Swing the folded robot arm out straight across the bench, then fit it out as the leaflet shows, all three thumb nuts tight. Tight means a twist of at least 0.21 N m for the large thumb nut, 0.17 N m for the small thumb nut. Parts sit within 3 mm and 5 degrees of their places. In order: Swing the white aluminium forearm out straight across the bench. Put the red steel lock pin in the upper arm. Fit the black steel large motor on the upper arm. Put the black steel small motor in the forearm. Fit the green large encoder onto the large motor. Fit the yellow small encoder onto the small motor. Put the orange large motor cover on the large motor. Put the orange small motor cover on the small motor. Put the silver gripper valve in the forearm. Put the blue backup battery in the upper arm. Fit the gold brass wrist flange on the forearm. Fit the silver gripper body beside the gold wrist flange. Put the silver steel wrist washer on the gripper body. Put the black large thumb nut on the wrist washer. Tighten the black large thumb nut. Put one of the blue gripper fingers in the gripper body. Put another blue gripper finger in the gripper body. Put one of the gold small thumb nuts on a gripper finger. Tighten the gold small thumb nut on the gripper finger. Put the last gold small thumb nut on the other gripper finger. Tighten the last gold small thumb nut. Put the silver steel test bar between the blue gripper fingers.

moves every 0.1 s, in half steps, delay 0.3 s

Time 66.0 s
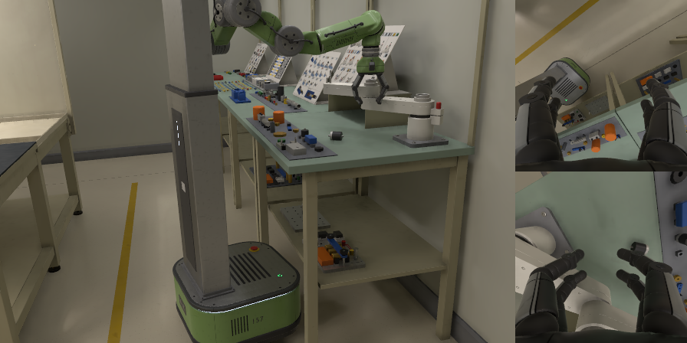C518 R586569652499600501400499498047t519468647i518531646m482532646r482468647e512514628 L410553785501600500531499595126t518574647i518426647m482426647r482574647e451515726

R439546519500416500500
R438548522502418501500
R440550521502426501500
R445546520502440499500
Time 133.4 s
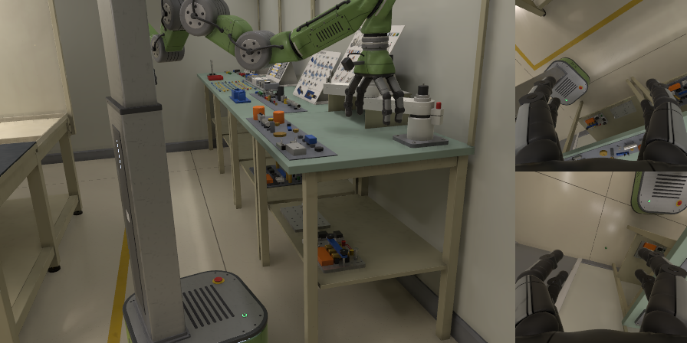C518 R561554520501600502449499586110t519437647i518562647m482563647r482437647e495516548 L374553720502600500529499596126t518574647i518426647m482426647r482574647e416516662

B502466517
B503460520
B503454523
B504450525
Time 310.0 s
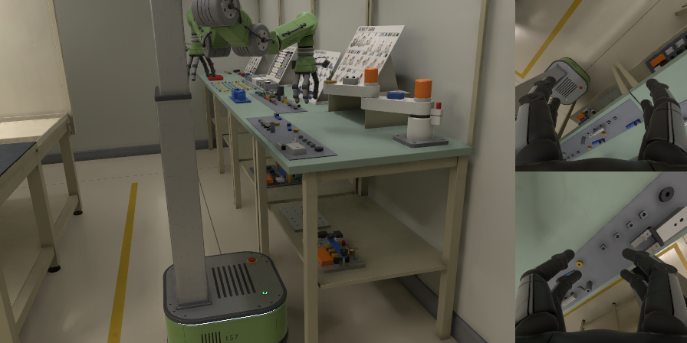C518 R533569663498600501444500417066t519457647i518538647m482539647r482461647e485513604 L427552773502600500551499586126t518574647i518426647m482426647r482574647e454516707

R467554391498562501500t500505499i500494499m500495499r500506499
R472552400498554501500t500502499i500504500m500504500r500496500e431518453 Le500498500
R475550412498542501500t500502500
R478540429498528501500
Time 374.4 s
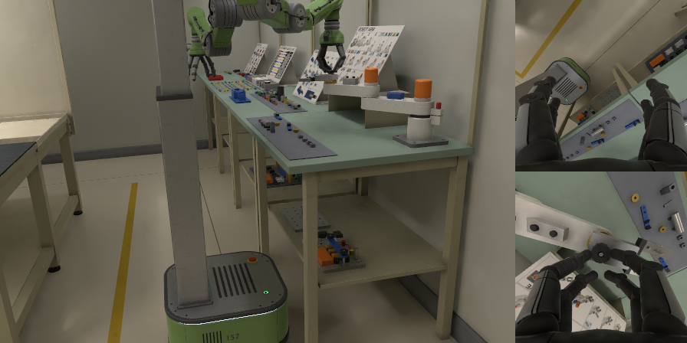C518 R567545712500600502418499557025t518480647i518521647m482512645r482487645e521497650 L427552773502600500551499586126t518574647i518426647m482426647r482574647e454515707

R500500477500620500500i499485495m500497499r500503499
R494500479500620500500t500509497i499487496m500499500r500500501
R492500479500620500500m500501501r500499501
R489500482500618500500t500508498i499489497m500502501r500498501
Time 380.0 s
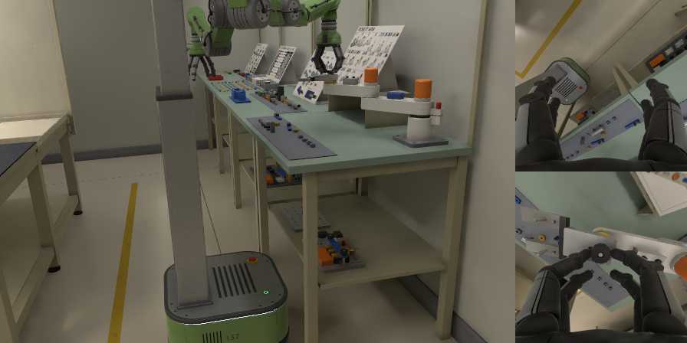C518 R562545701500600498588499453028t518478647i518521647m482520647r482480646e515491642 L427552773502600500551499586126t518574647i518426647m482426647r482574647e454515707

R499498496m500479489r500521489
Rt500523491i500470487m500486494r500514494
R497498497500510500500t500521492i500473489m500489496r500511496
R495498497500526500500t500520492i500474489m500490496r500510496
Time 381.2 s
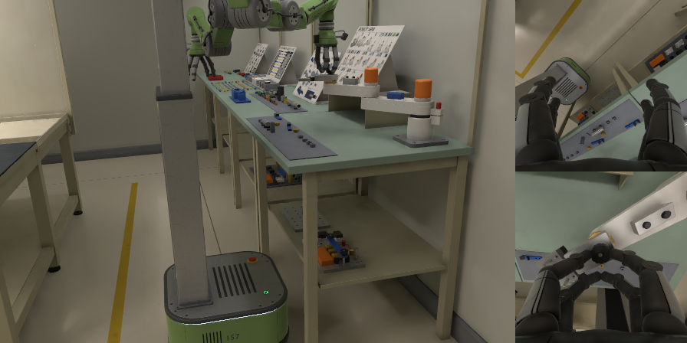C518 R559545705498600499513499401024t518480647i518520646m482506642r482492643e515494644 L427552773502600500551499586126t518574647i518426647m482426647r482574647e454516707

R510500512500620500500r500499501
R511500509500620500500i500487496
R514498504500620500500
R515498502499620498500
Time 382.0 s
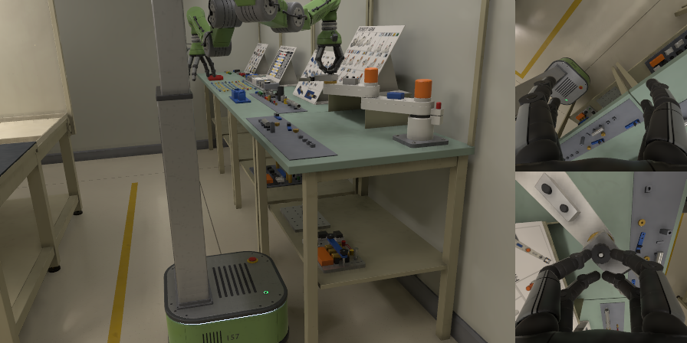C518 R564545713499600501400499506024t518480647i518521647m482508643r482491643e519496650 L427552773502600500551499586126t518574647i518426647m482426647r482574647e454516707

R512500484500620500500t500508497i500489496m500501500r500499500
R508498483500620500500i500489497
R505498480500620500500t500507498
R500498479500620500500t501508497i500487496m500498500r500502499
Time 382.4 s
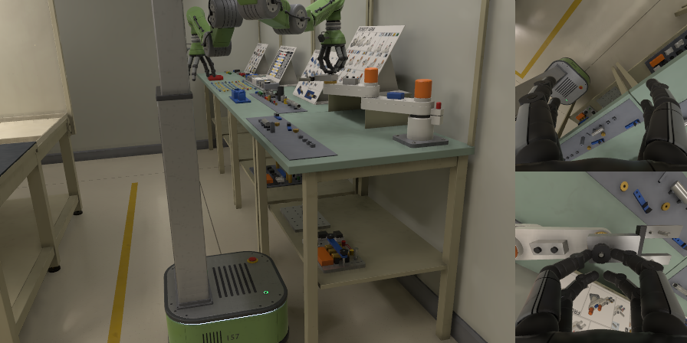C518 R569545711501600502441499581025t518480647i518521647m482511644r482488644e521498650 L427552773502600500551499586126t518574647i518426647m482426647r482574647e454516707

R496500480500620500500t501511496i500484494m500495498r500505498
R493498481500618500500i500483494
R489498482500618500500t500511496i500484495m500497499
R487500483500620500500i500486495r500501500
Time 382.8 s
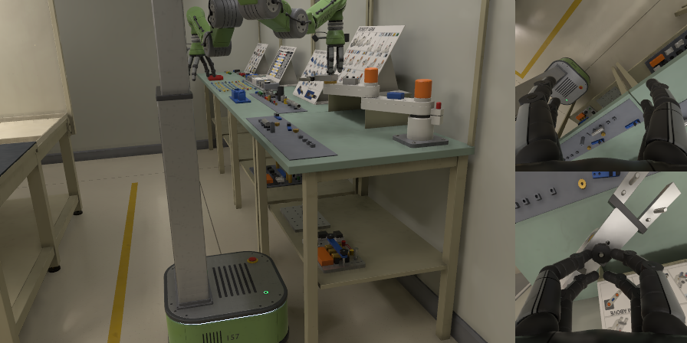C518 R570545706502600500525499597024t518480647i518521646m482509643r482490643e521501647 L427552773502600500551499586126t518574647i518426647m482426647r482574647e454516707

R486500487500608500500t500510497i500487496m500501501r500499501
R487498491500586500500
R490498494498556501500t500509497i500488497m500502501r500498501
R495500495498526501500t500508497i500489497m500503501r500497501
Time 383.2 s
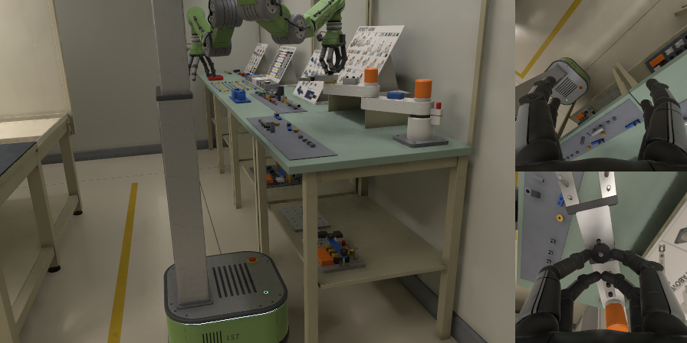C518 R568545702502600499589499545024t518480647i518520646m482507642r482492643e519506645 L427552773502600500551499586126t518574647i518426647m482426647r482574647e454516707

Rt500507498i500491497m500504501r500496501
Rt500506498m500504501r500496501
Rt500507498m500502501r500498501
Rt500504499i500495499m500499500r500501500
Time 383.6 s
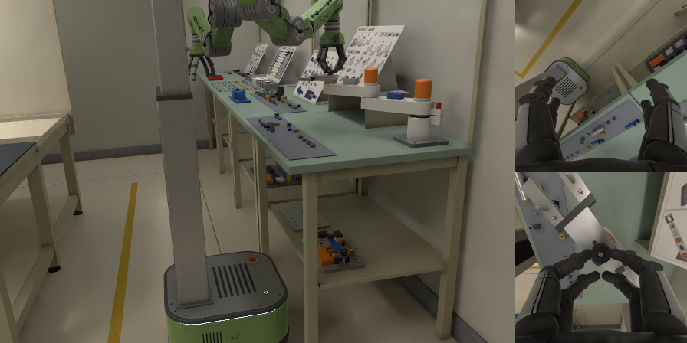C518 R566545701501600498598499521024t518480647i518521647m482510643r482489644e519506645 L427552773502600500551499586126t518574647i518426647m482426647r482574647e454516707

Rt500501500i500500501
R501498498500486500500t500499500i500501500m500499499r500501499
R504498499500464500500t500498500i500501500m500501500r500499500
R509500502502436499500t500498500i500502500m500503500r500497500
R510500506502406499500t500497499i500503499m500504500r500496500
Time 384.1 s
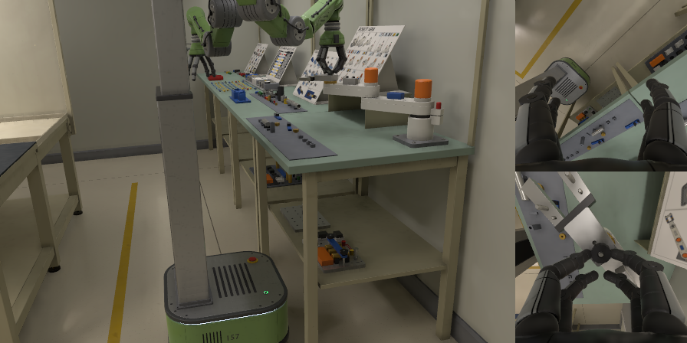C518 R566545701501600498597499522026t518479647i518522647m482510644r482488644e519506645 L427552773502600500551499586126t518574647i518426647m482426647r482574647e454516707

R511498509500390500500t500495499i500506499m500511501r500490501
R510496512500384500500t500496500i500504500m500512502r500489502
R506496513500384500500t500498500i500502500m500511502r500490502
R502498514502384499500m500507502
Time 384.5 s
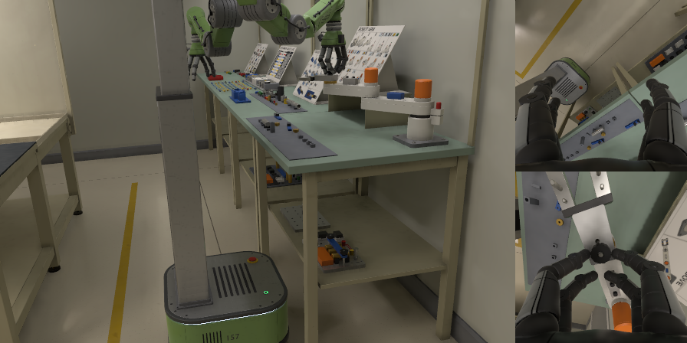C518 R569546703502600499572499570032t518476647i518524647m482513644r482486644e520504646 L427552773502600500551499586126t518574647i518426647m482426647r482574647e454516707

R498498515502382499500i500499500r500497501
R494498514500384500500r500498501
R490498515500384500500
R487498512502384499500m500501500
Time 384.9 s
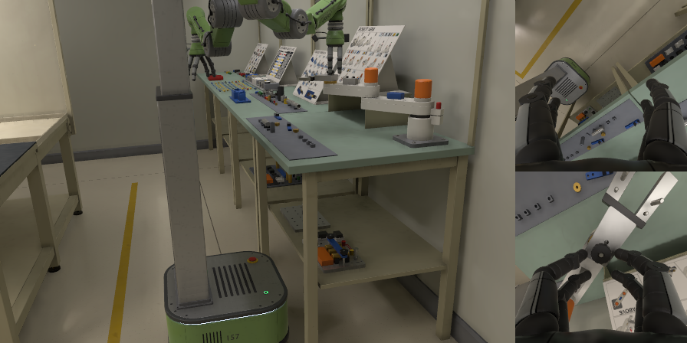C518 R570545708501600501495499600038t518473647i518527646m482525646r482475646e521500648 L427552773502600500551499586126t518574647i518426647m482426647r482574647e454516707

R486498508502384499500
R483498505500384500500
R482498501500384500500
R480498497500382500500
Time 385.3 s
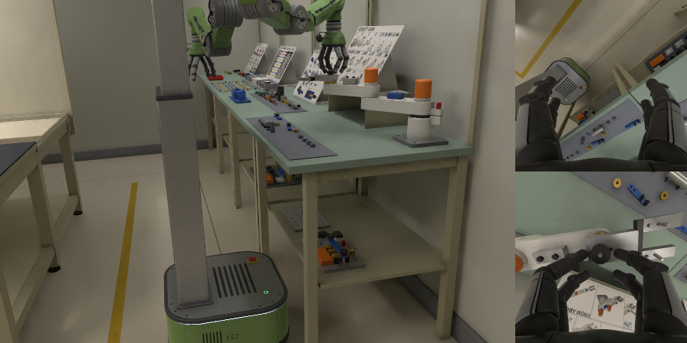C518 R567545712500600502421499561037t518473647i518527646m482526646r482474647e520497650 L427552773502600500551499586126t518574647i518426647m482426647r482574647e454516707

R482498495500384500500
R483498490500384500500
R484500488502384499500
R485500485502382499500
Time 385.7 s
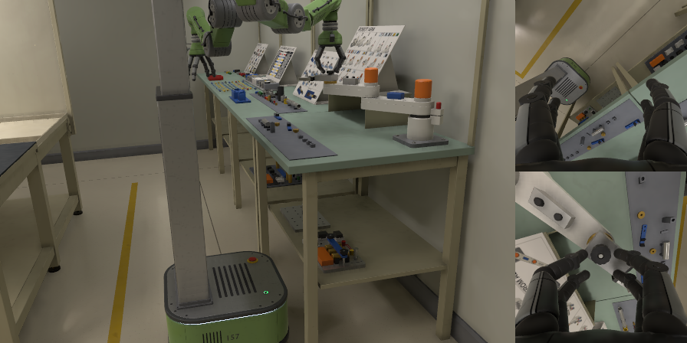C518 R562545712499600501402499480037t518473647i518527646m482527646r482474647e518496649 L427552773502600500551499586126t518574647i518426647m482426647r482574647e454516707

R489500482500382500500
R493498481500384500500
R496498480500384500500
R498498480500384500500
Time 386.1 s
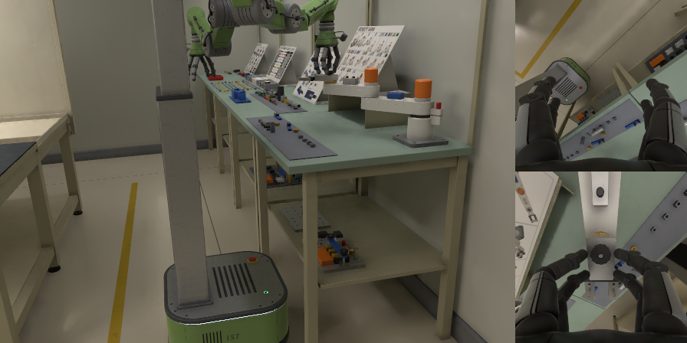C518 R559546709498600501451500413037t518473647i518527646m482527646r482474647e515496646 L427552773502600500551499586126t518574647i518426647m482426647r482574647e454516707

R503498480500384500500
R507498481500382500500
R508498485500396500500
R507498490500418500500
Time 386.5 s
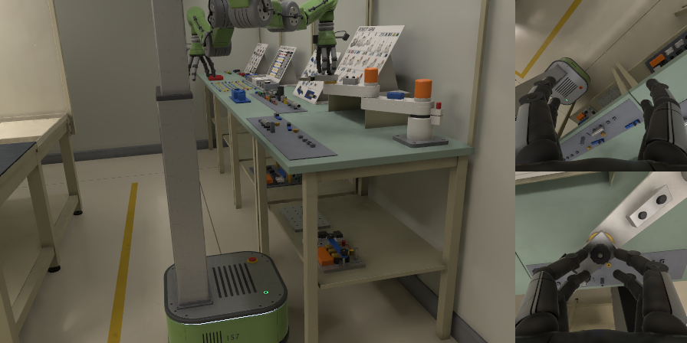C518 R559546704498600499534499406037t518473647i518527646m482527646r482474647e514494643 L427552773502600500551499586126t518574647i518426647m482426647r482574647e454516707

R504500493500448500500
R501498496
R499498496500496500500
hold
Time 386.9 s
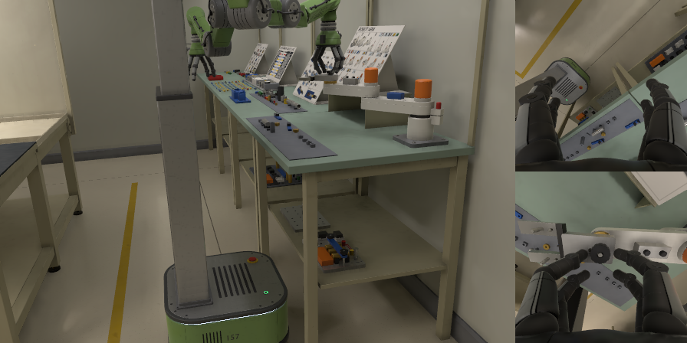C518 R562545701499600498586499449037t518473647i518527646m482527646r482474647e515491642 L427552773502600500551499586126t518574647i518426647m482426647r482574647e454516707

hold
Rt500505500i500495500m500495500r500505500
hold
Rt500505500r500505500
Rt500505500i500495500m500495500r500505500
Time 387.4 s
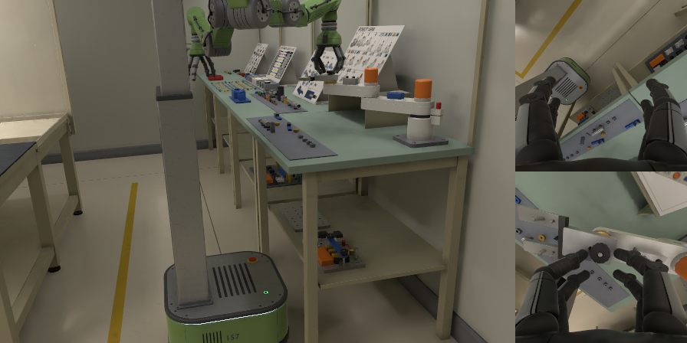C518 R562545701499600498588499453037t518474647i518526646m482527646r482474647e515491642 L427552773502600500551499586126t518574647i518426647m482426647r482574647e454516707

Rt500501500i500498500m500498500r500501500
Rt500507498i500491497m500491497r500509497
Rt500515494i500479492m500481492r500520492
Rt500523490i500469485m500471486r500530485
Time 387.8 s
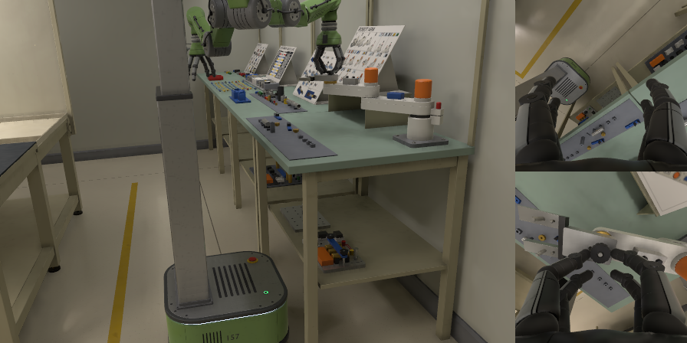C518 R562545701499600498588500453027t518479647i518521647m482521646r482480647e515491642 L427552773502600500551499586126t518574647i518426647m482426647r482574647e454516707

Rt500522490m500477489
Rt500523490i500471486m500485493r500515492
R498498499500508500500t500521492i500473489m500488496r500512495
R496498499500524500500t500519493i500475490m500490496r500510496
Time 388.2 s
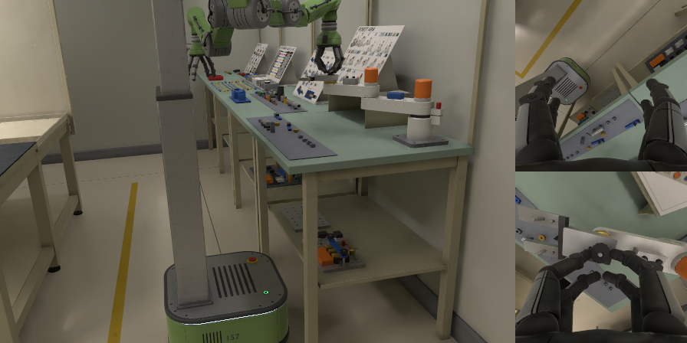C518 R562545701499600498588500453023t518480646i518519646m482506641r482495641e515491642 L427552773502600500551499586126t518574647i518426647m482426647r482574647e454516707

R492498502499548498500t500518493i500477490m500492496r500509496
R491498505499574498500t500516494i500479492m500494497r500507497
R490498509500594500500t500513496i500482494m500497499r500504499
R491500513502608499500t500512496i500485495m500499500r500502499
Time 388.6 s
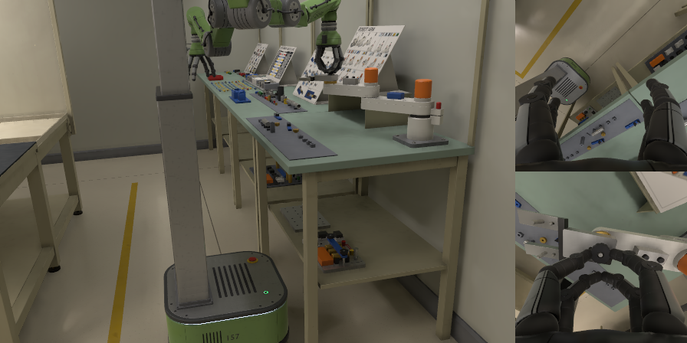C518 R562545701499600498582499443023t518480646i518519646m482506642r482494642e515492642 L427552773502600500551499586126t518574647i518426647m482426647r482574647e454516707

R494500514502614499500t500511496i500486495m500500501r500501499
R498500515500616500500t501509497i500487496m500502501r500499500
R502500514500618500500t501508498i500489497m500503501r500498501
R506500513500618500500i500490497m500503501r500497502
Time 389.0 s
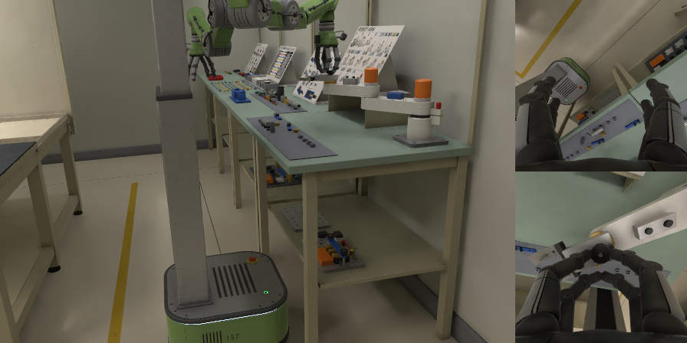C518 R559545704498600499525499403024t518480647i518520646m482507642r482494642e515495644 L427552773502600500551499586126t518574647i518426647m482426647r482574647e454516707

R510500512500618500500i500491497e510494514 Le499502502
R513500509500618500500t500507498m500503501r500497501
R514500506500618500500t500506498i500492498m500503501r500497501
R517500501500618500500t500505498i500493498m500504501r500497501
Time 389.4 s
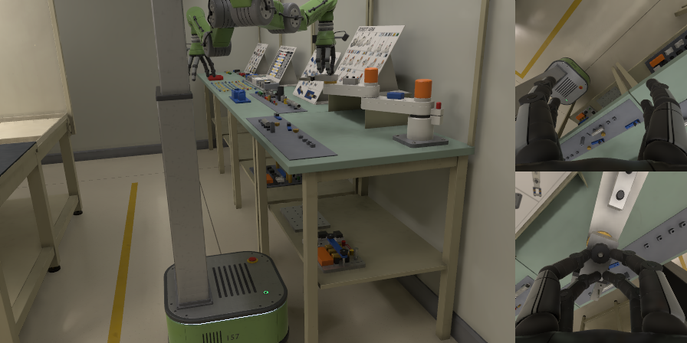C518 R559545709498600500443499418024t519480647i518520647m482510644r482491644e516495648 L427552773502600500551499586126t518574647i518426647m482426647r482574647e454516707

R518500497500616500500
R517500495499616498500t500506498i500492498m500501500r500499500
R516500491499618498500t500508497i500487496m500496498r500503498
R513498488502618499500t500510497i500484495m500493497r500507497
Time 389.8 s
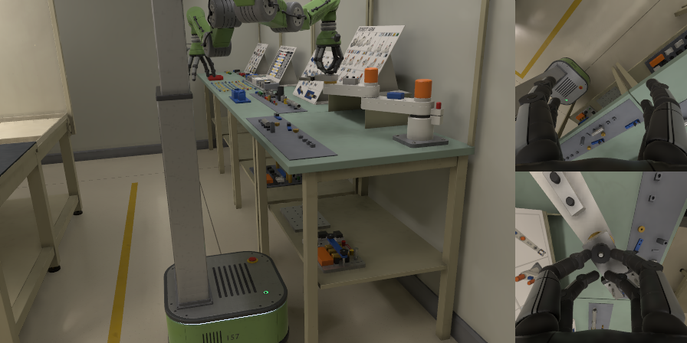C518 R563546713499600501401499490025t518480647i518521647m482513645r482488645e519495650 L427552773502600500551499586126t518574647i518426647m482426647r482574647e454516707

R510500485502618499500i500483494m500492497r500507497
R510500483500616500500t500511496i500482494r500506498
R505498482500606500500i500484494m500498499r500502499
R502500485500584500500t501509497i500486495m500500501r500500501
